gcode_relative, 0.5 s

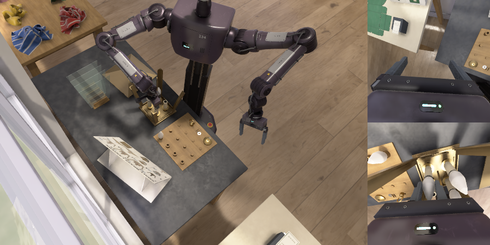R 308 -151 142, -15 11 -98, -61 -79 0, 31. L 450 424 398, 41 22 -88, -27 -90 -35, 110. Base. Camera 1204 238 1725, -47 -10 -88, -33 94 7

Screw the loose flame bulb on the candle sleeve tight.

T1 G91 G1 X0.2 Y0.1 Z-0.3 A0.0 B0.0 C9.6 S46.2
